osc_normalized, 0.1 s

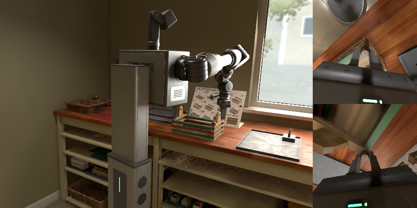R 602 -146 124, 0 0 -100, 57 82 0, 26. L 377 95 126, 0 0 -100, 64 77 0, 26. Base. Camera -904 -900 515, 73 66 -19, 68 -74 3

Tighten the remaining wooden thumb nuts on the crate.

[0.000, 0.000, 0.000, -0.001, 0.000, -0.340, 1.00, 0.005, -0.003, 0.000, 0.000, 0.000, -0.345, 1.00, 0.000, 0.000, 0.000]
